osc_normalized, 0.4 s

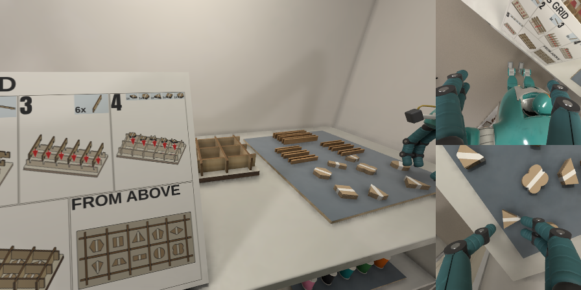R 34 -624 65, 0 1 -100, 52 -85 0, 41, tips 0 -30 146, 12 28 147, -12 28 147. L 338 154 454, 0 0 -100, 0 -100 0, 126, tips 0 75 145, 12 -74 147, -12 -74 147. Base. Head -46 25. Camera 171 -66 264, 63 -65 -42, -72 -70 0

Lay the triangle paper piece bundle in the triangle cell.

[-0.004, -0.002, -0.100, 0.000, 0.000, 0.000, 0.35, 0.000, 0.000, 0.000, 0.000, 0.000, 0.000, 0.000, 0.000, 0.000, 0.000, 0.000, 0.000, 0.000, 0.000, 0.000, -1.00, 0.000, 0.000, 0.000, 0.000, 0.000, 0.000, 0.000, 0.000, 0.000, 0.000, 0.000, 0.000, 0.000, 0.000]
